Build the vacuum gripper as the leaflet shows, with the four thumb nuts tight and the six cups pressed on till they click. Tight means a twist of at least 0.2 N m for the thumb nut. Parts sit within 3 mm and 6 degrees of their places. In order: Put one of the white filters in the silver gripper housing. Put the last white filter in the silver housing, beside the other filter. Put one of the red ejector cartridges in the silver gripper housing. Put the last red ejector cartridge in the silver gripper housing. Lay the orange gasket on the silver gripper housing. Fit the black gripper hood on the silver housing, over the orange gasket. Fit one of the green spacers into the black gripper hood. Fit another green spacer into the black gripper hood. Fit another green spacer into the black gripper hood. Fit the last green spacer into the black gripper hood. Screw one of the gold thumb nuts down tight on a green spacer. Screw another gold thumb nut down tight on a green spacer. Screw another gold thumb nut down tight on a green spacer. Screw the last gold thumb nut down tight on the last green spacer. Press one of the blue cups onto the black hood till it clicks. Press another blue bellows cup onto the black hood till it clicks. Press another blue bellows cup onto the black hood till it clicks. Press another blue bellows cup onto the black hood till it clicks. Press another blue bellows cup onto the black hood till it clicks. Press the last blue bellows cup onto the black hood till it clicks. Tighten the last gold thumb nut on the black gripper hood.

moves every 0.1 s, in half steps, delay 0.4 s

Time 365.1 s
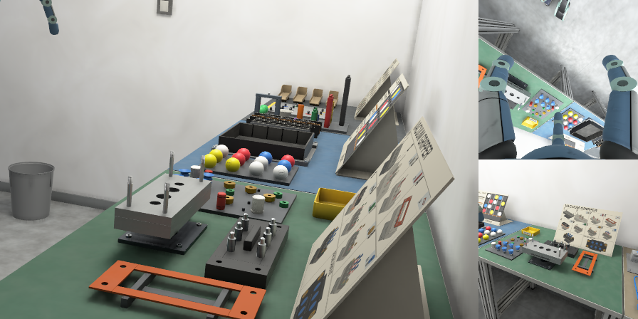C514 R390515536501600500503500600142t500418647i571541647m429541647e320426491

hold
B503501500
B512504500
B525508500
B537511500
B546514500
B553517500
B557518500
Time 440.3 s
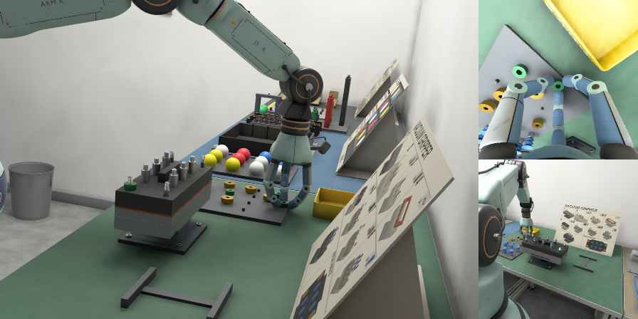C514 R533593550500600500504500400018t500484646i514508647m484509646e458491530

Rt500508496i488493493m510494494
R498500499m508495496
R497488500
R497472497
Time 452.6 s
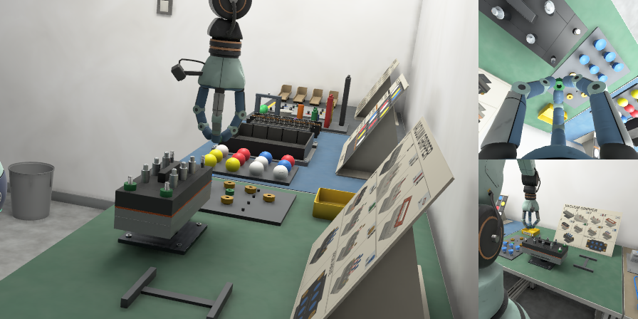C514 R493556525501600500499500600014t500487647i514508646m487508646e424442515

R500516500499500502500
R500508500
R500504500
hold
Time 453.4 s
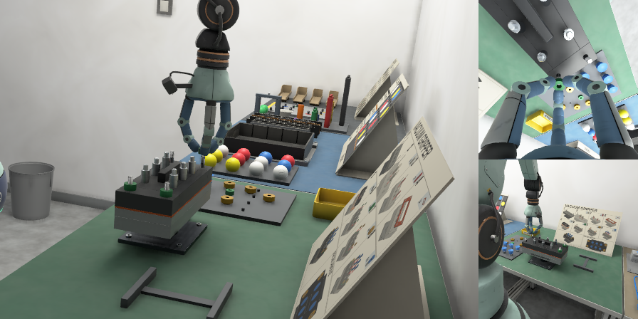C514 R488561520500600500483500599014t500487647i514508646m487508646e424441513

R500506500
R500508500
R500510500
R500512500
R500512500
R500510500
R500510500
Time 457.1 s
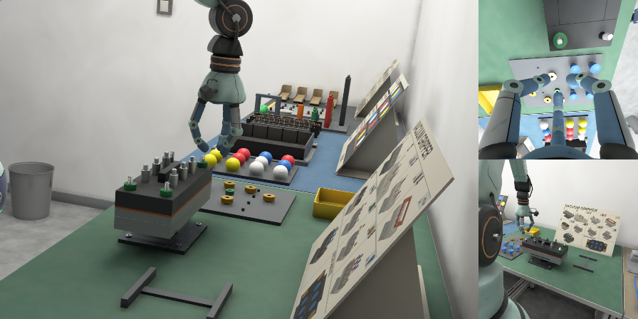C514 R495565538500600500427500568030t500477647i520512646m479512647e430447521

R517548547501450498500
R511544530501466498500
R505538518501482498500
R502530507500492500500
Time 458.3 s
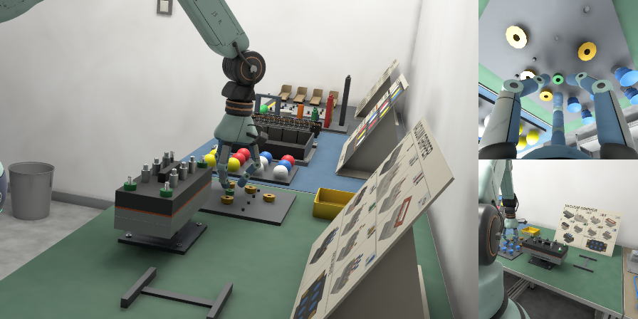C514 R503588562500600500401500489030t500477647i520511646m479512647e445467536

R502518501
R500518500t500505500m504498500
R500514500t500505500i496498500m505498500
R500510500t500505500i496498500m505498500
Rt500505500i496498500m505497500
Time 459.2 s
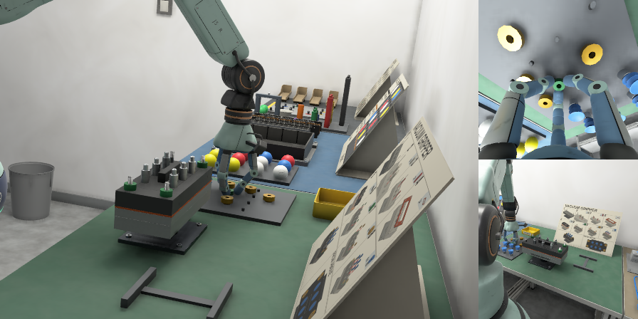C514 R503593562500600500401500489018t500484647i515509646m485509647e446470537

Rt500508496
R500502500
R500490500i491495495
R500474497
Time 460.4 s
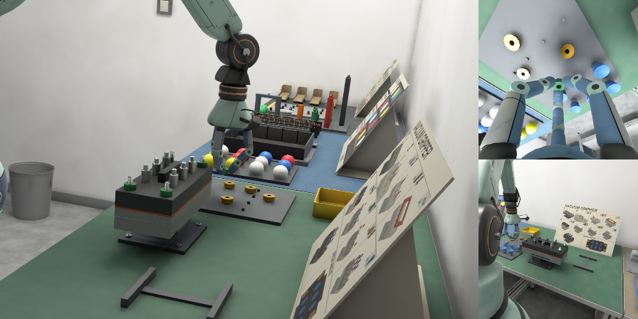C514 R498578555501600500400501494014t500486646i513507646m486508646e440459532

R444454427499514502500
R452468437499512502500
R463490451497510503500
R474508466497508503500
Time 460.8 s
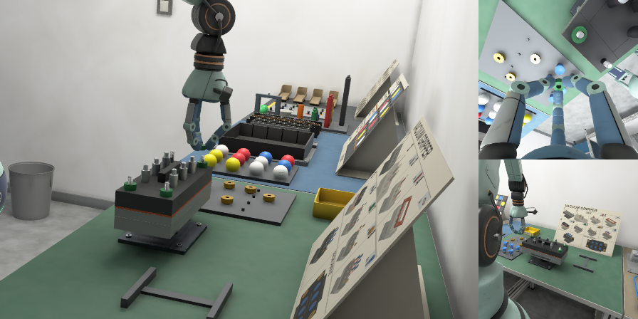C514 R485562538501600501400501506014t500486646i513507646m486508646e425443521

R489518482
R497520495
R500514500
R500508500
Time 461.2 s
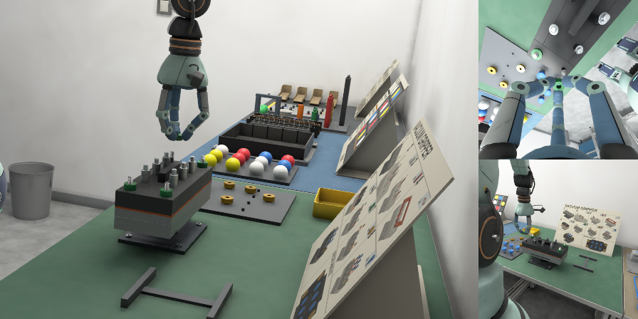C514 R475557526501600500401500515014t500486646i513507646m486508646e413435514

R500504500
hold
Ri490496495m511494494
hold
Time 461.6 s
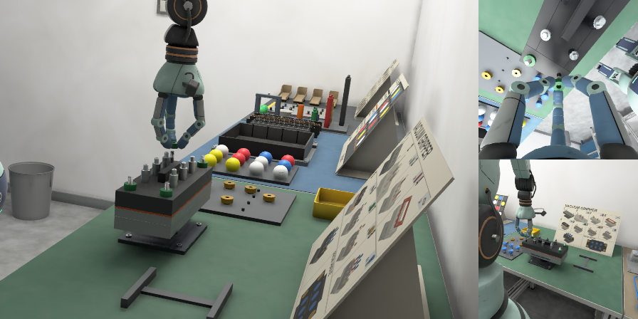C514 R474561524500600500401500516014t500486646i513507646m486508646e414436514

hold
R500502500
hold
R500506500
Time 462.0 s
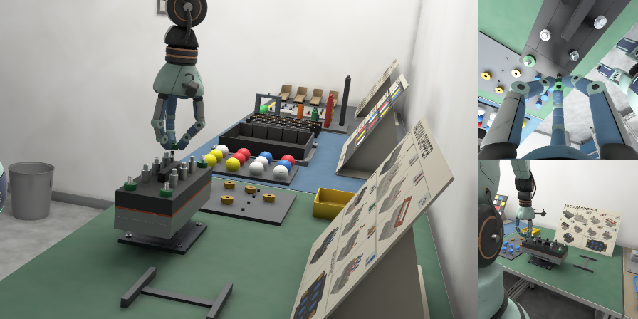C514 R474561524500600500401500516014t500486646i513508646m486508646e415436514

R498510499
R498512499
R500512500
R500512500
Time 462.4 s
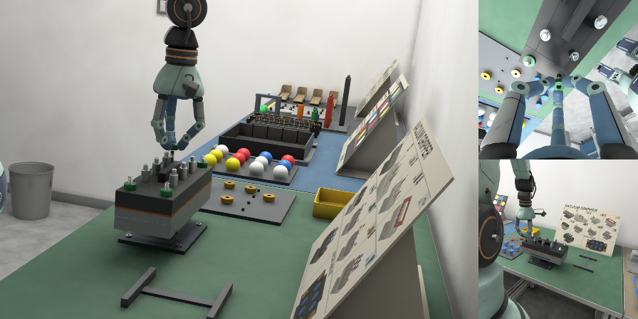C514 R474562524500600500401500516014t500486646i513508646m486508646e415436514

R500512500
R500510500
R500510500
R500512500501500498500
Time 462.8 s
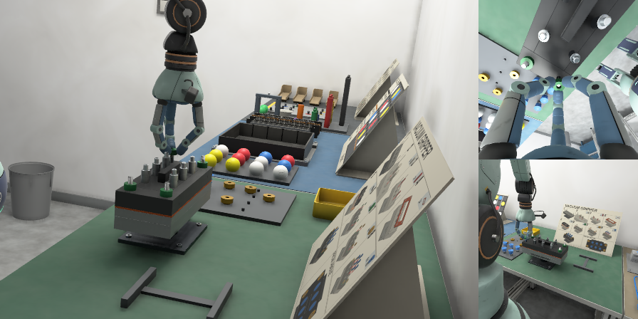C514 R474564524500600500401500516014t500486646i513508646m486508646e416437514

R500510500
R500506500
R500504500
hold
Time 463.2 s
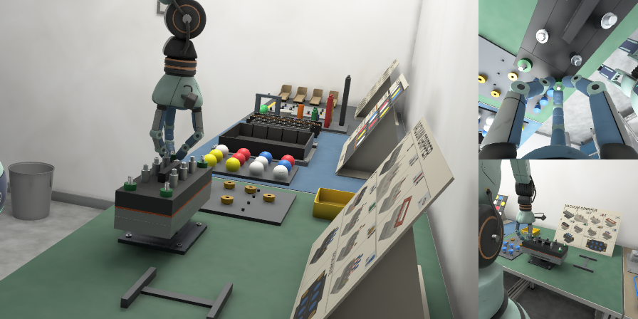C514 R474567524500600500401500516014t500486646i513508646m486508646e418438514

hold
R500498500t500505498i493497497m508496496
R500496500t500501499i498499499m502499499
Rt500499500i501501500m499501500
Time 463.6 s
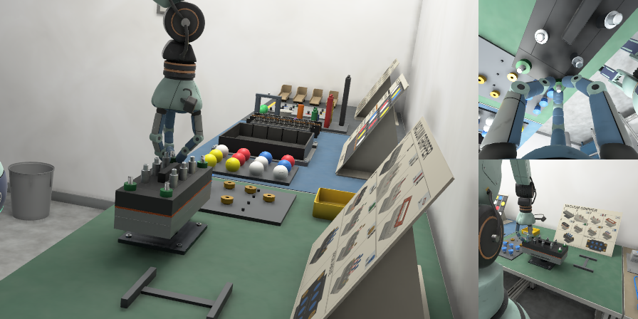C514 R474568524500600500401500516014t500486646i513508646m486508646e419438514

Rt500497500i503502500m497502500
Rt500494500i505503500m496502500
Rt500492500i506503500m495503500
Rt500494500i504502500m497502500
hold
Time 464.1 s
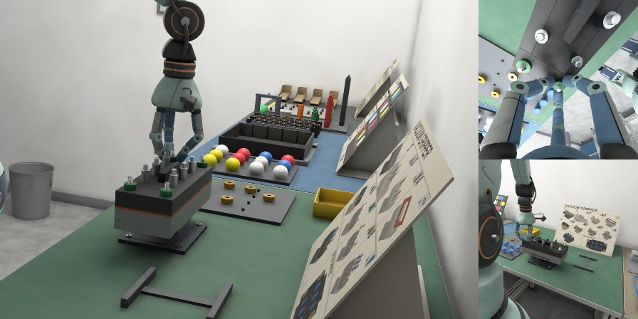C514 R474567524500600500401500516017t500485646i515509646m485509647e419438514

hold
R500498500
R500492500
R502482501t500496500i503502500m496502500
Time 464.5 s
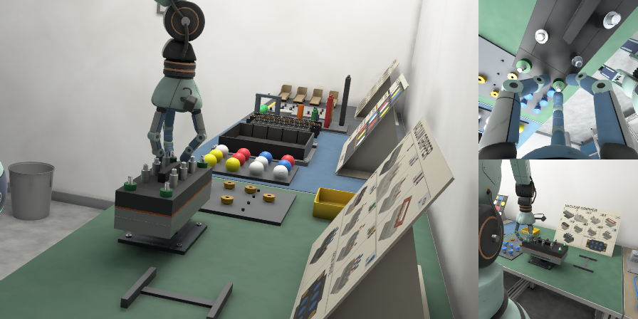C514 R474567524500600500401500516030t500477646i520512646m480511646e419438514

R505464504
R512454508
R536476526499496502500
R561508546
R570536554502496501500
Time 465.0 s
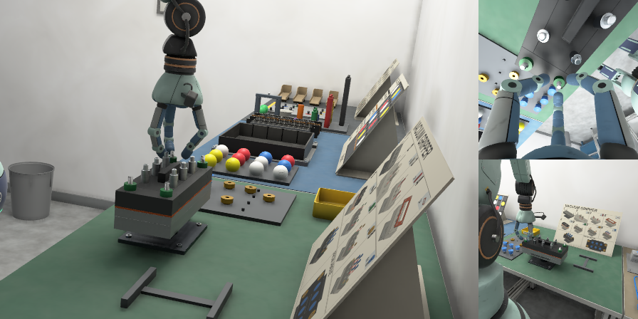C514 R474564524500600500401500516034t500475646i521512646m479512646e417437514

R569552552503494500500
R563562547501494498500
R557564544
R549562538500498497500
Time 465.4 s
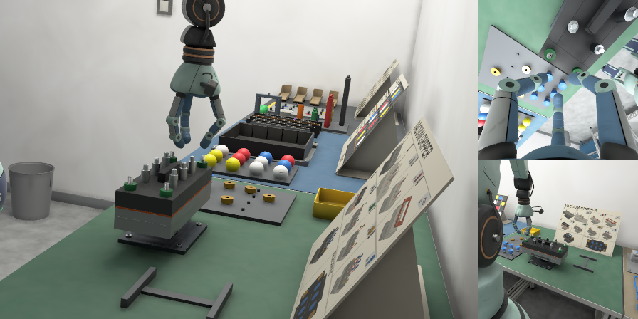C514 R483562531500600500401500514038t500473646i523514646m477513646e419439516

R537554530500496497500
R525546520
R515540510
R506530505
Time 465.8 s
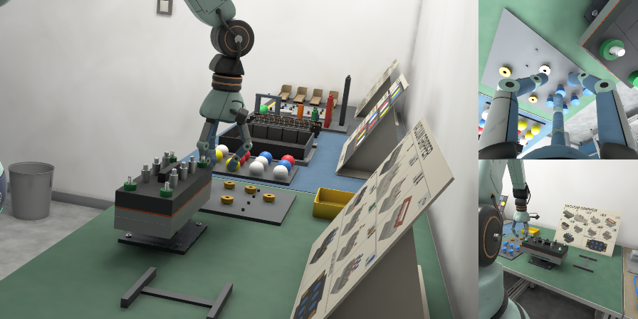C514 R497575542499600500401499510038t500473646i523514646m476513646e435451523

R502524501
R500516500
R500508500
hold
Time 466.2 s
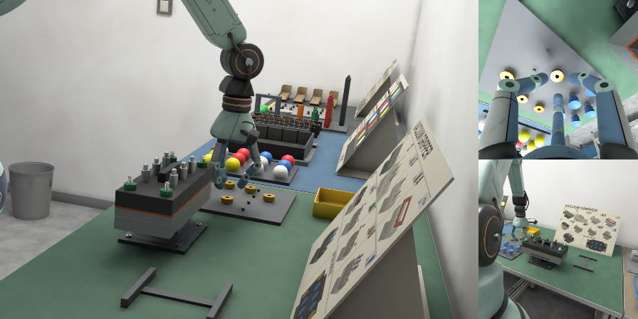C514 R502584545500600500400500509038t500473646i523514646m476513646e442460527

hold
R500500500
hold
R500502500
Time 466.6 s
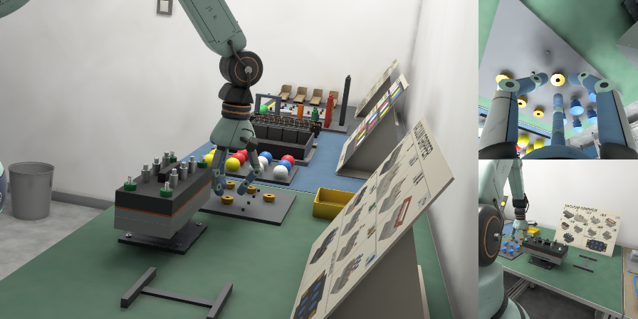C514 R502587545500600500400500509038t500473646i523514646m476513646e444462527

R502508501
R502516501t500504500i497498500m504498500
R502520501
R501520498t500504500m504498500
R501514498t500504500i497498500m504498500
R500510500t500504500i497498500m504498500
Rt500504500i497498500m504498500
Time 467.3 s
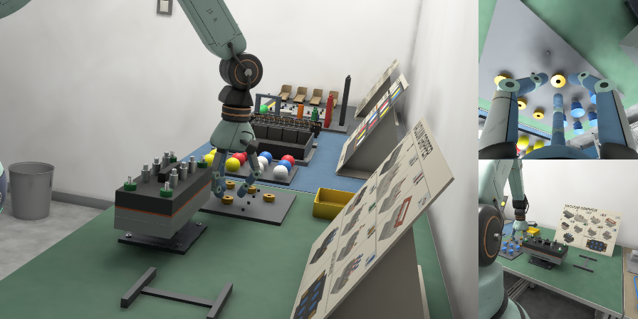C514 R502589546500600500400500509037t500474646i523513646m477513646e445464527

Rt500504500i497498500m504497500
R500500500t500499500i497498500m500499500
Rt500502499i498499499m503498498
Rt500507497i492495496m510495495
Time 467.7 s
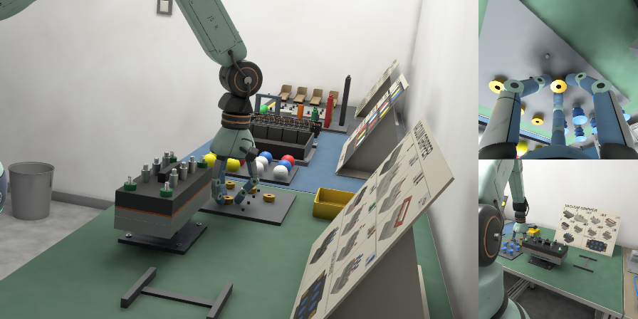C514 R502593546500600500400500509026t500479646i519511646m482511647e446466528

Rt500510496i490494495m513493494
R500498500i490494495
R500486500m510494495
R498472499i489495495
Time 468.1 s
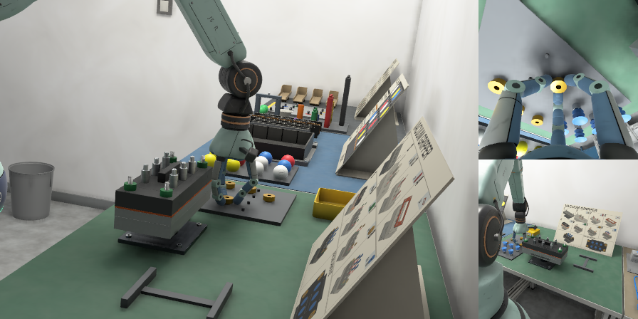C514 R502593546500600500400500509023t500480646i517510646m483509647e446466528

R487454491
R473438479
R455424466502498501500
R439414454i489494494m511493494
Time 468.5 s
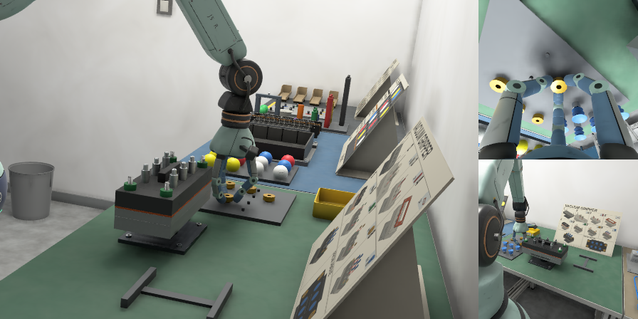C514 R502591546500600500400500509021t500482646i517509646m485509646e446465528

R429414448499498502500t500510495i487493493m513492493
R427420447499496502500t500511495i486492492m515492492
R434434450i486492492
R443450456t500511495i486491492
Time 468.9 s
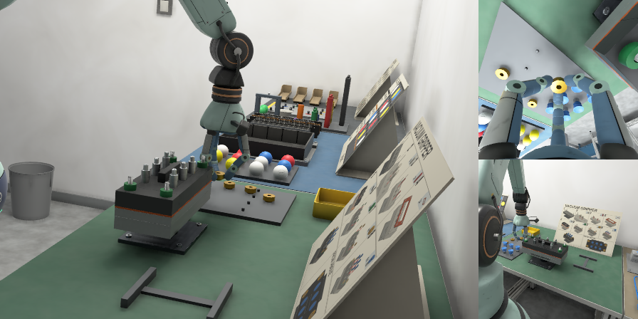C514 R496579541501600501400501508021t500482646i517510646m485509646e438454524

R454470465499498502500
R464490474
R481508486t500510496i488493494m513493493
R495516496t500508497i490495496m511494495
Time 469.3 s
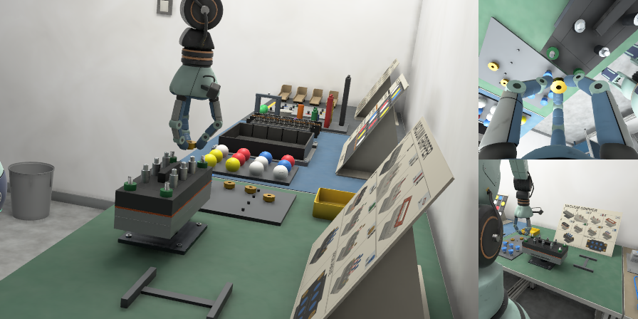C514 R480560529501600501400501506020t500482646i516509645m485509646e420439516

R500516500
R500510500
Ri490494495
hold
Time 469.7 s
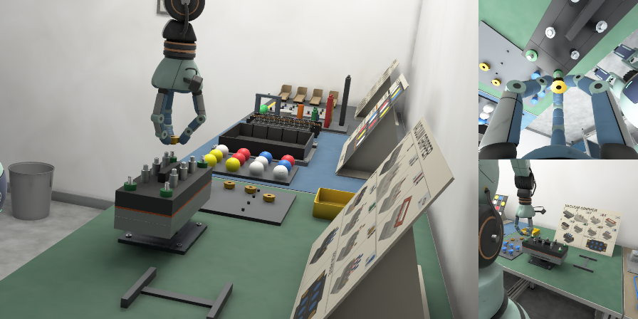C514 R473559524501600500400501506020t500482646i516509645m485509646e412435514

hold
R502500501
R503502500
R503504500
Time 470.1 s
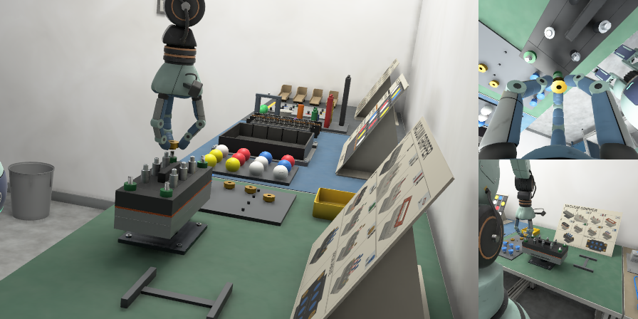C514 R473561524500600500400500506021t500482646i517510646m485509646e414436514

R500508500
R500510500
R500510500
R500510500
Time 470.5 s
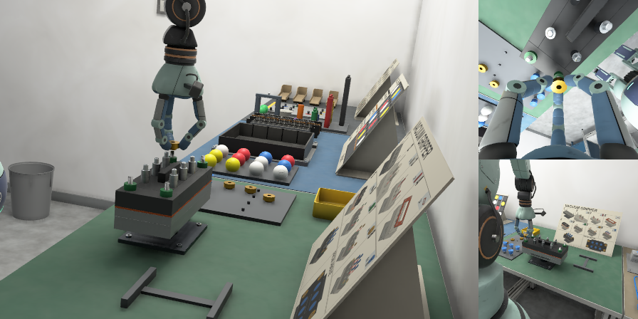C514 R473561524500600500400500506021t500482646i517509646m485509646e414436514

R500510500
hold
Rt500508496i489494494m512494494
Rt500510495i487493493m513493493
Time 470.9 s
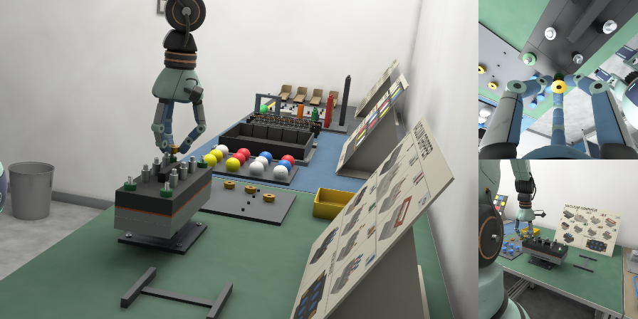C514 R474563524500600500400500506021t500482646i517509646m485509646e416436514

Rt500511495i486492492m515492492
R500502500500502500500t500508497i489493495m512494494
R500502500500540500500t500510495i487492493m514492492
R500502500500588500500t500512495i484491492m516491491
R500502500499614502500t500514493i482491490m517489490
R500502500499618502500
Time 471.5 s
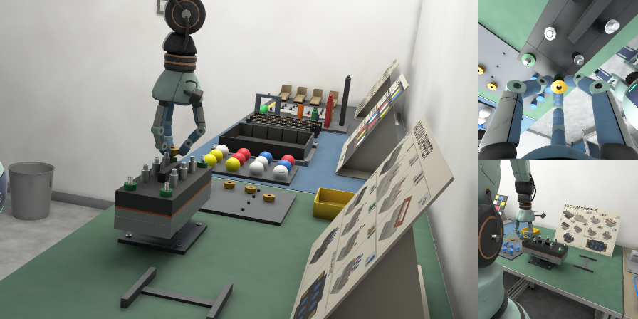C514 R474564524500600500400500506020t500482646i516509646m485509646e416437514

R500502500500618500500
R500502500500616500500i481492490
R499502502500618500500
R500502503500618500500
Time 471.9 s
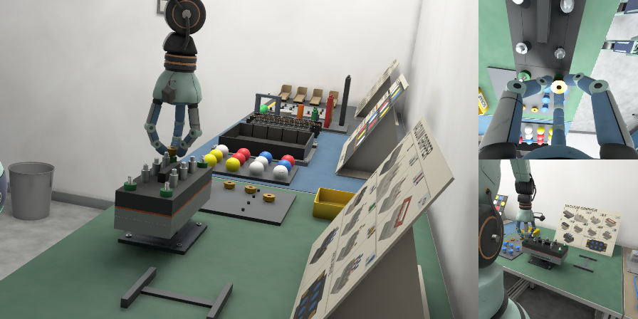C514 R474564524500600500425500566020t500482646i517508646m486510646e417437514

R500502503500620500500
R500502503499620502500
R502502501499618502500
R502502501500616500500
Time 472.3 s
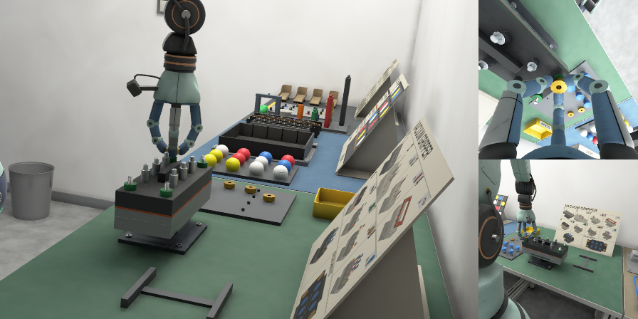C514 R474564524500600500504500600020t500482646i517508645m485509646e417437514

R502502501498618499500
R503502503498620499500
R503502503500620500500
R502502501500618500500
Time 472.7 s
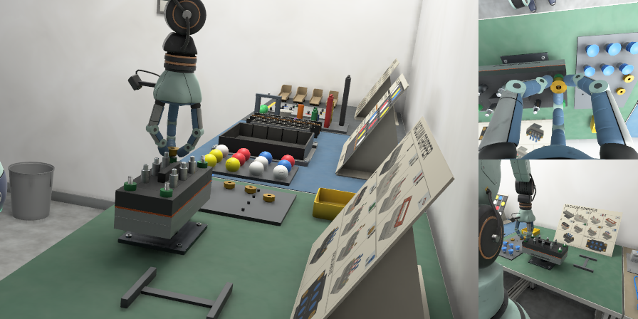C514 R473564524500600500581500559020t500482646i516508645m485509646e417437514

R502502501498618499500i483493491
R503502503498618499500
R503502500500620500500
R503502500500618500500
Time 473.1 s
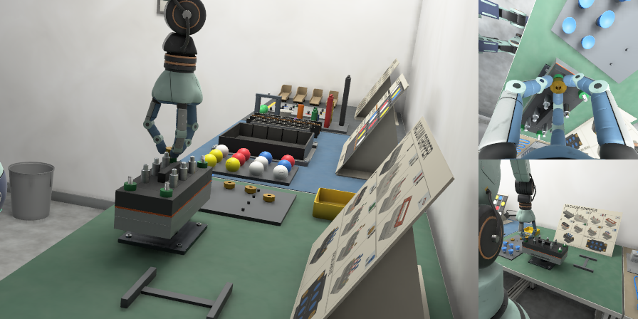C514 R473565524500600500599500485020t500482646i516508645m485508646e417437514

R503502500498620499500
R503502500498618499500
R503502500498618499500
R503502500498618499500t500512495i485493493m515491492
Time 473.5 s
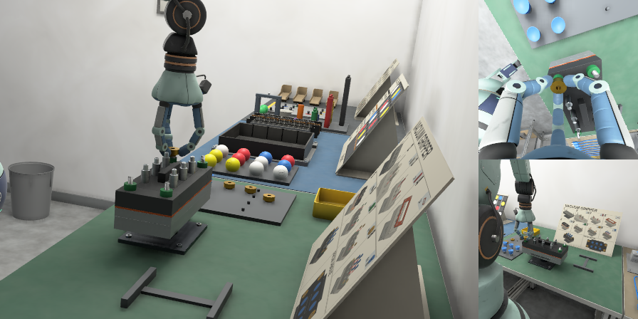C514 R473565524499600500539500408020t500482646i516509645m484509646e417437514

R501502498498618499500t500505498i494497497m507496497
R500502500500616500500t500499500i501500500m499500500
R500502500500578500500t500497500i502501500m498501500
R500502500500532500500t500496500i503502500m496502500
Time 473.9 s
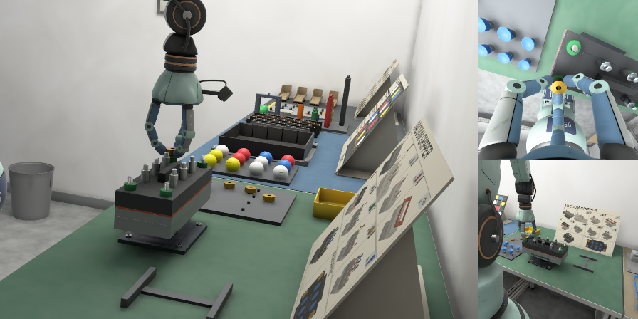C514 R473565524500600500453500412020t500482646i516509645m484509646e417437514

Rm497501500
hold
R500500500500496500500t500499500m498501500
R501500498500460500500t500498500i501501500m498501500
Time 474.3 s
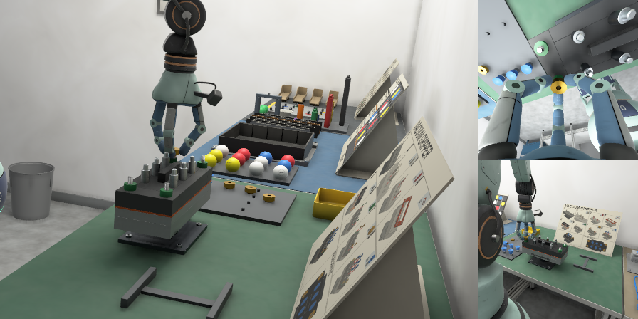C514 R474565524500600500408500461025t500480646i518509646m483510646e417437514

R501500498500414500500t500498501i501501501
R500500500500390500500i501501501
R499500502500380500500
R500500500500382500500
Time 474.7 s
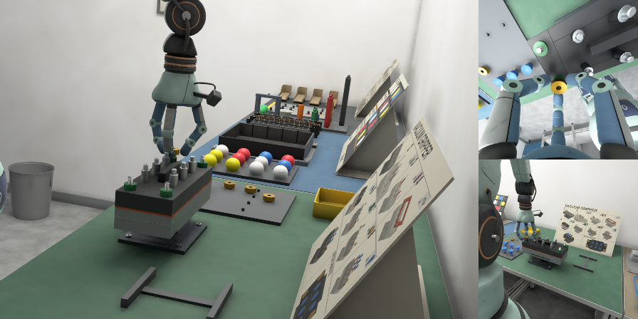C514 R474565524500600500410500457030t500477646i520511646m480511646e417437514

R500498500503382500500
R500500500502382501500
R500500500500382500500
R500500500500382500500
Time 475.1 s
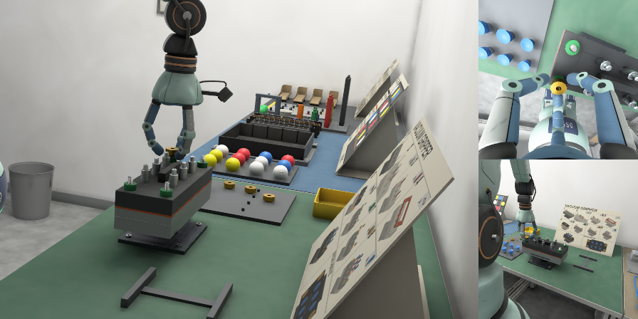C514 R474565524500600500460500408033t500475647i521512647m479512647e417437514

R500500500502382501500
R500500500502384501500
R500500500502384501500
R500500500501382498500
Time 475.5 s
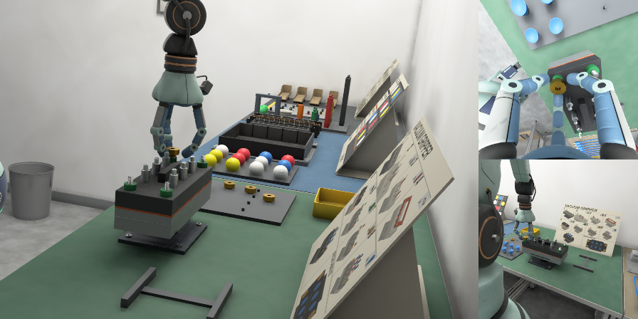C514 R474565524500600500547500412033t500475647i521512647m479512647e417437514

R500500500501382498500
R500500500500382500500
R503500500500382500500
R502500501500382500500
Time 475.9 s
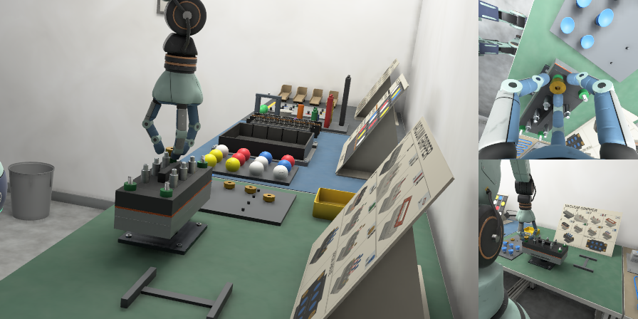C514 R474565524500600500600500493033t500475647i521512647m479512647e417437514

R500500500500384500500
R500500500500382500500
R500500500500382500500
R500500500500380500500
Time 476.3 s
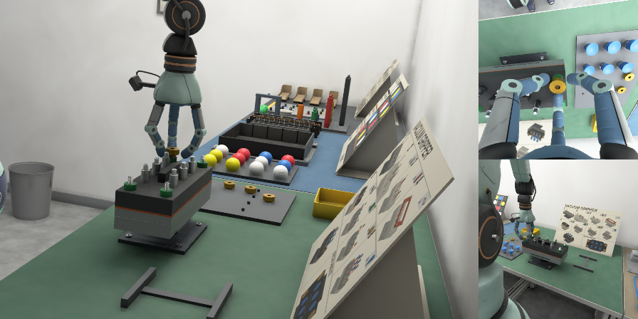C514 R474565524501600500568500574033t500475647i521512647m479512647e417437514

R500500500500380500500
R500500500500384500500
R500500500502384501500t500504500i497498500m503499500
R500500500502382501500t500506500i496497500m504498500
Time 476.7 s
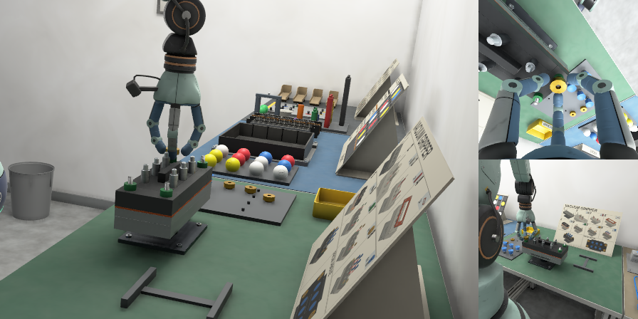C514 R474565524501600500496500600033t500475647i521512647m479512647e417437514

R498500499500386500500i495497500m504498500
R498500499500422500500t500506500i495497500m504497500
R500500500500468500500t500506500i495497500m504497500
Rt500502499i497498499m503499499
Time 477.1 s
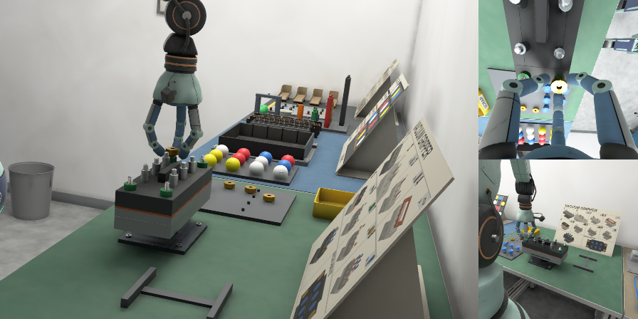C514 R474565524500600500413500550030t500477647i520511647m480512647e417437514

Rt500507496i490493494m510495495
R499502502500504500500t500513493i483489489m517492490
R500500500500542500500t500515492i481487488m520490489
R500500500500588500500
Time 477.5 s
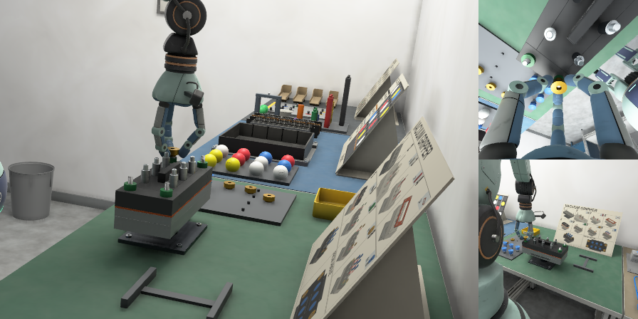C514 R474565524500600500400500505022t500482648i517510648m482509647e417437514

R500500500498612499500i481489488m518491490
R500498500498618499500
R500498500500618500500i480490489m517491491
R500500500500618500500
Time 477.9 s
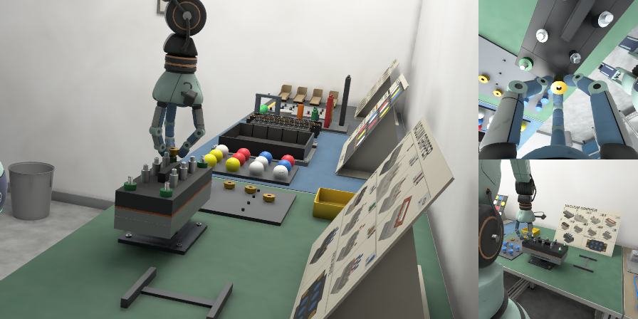C514 R474565524500600500402500518020t500483646i516509647m484509646e417437514

R499500502500620500500
R500498503500618500500
R502498501500618500500
R500500503500618500500
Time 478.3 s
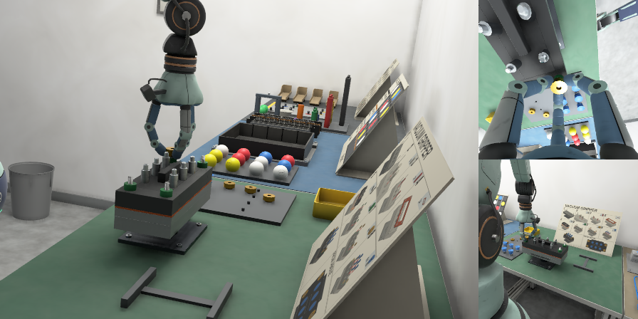C514 R474565524500600500460500592020t500483646i517509647m485509646e417437514

R500500503500618500500
R502498501500620500500
R502498501499618502500
R503500503499618502500
